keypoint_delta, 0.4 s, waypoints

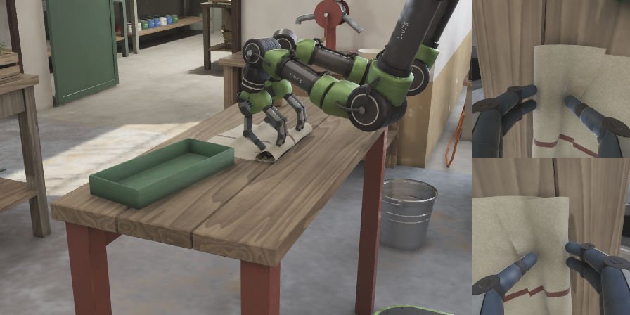R 149 480 1639, 36 92 -17, 83 -40 -40, 38, tips 0 -28 145, 12 27 146, -12 28 146. L 86 480 1504, 36 92 -17, -82 40 40, 37, tips 0 27 145, 12 -27 146, -12 -27 146. Base. Camera 511, 0 33 94, 100 1 0

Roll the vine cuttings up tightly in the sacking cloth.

R490498505503499498495503502t500500501i500499500m500499500 L490498505504497497496501501t500501501i500501500m500501500 B500500500
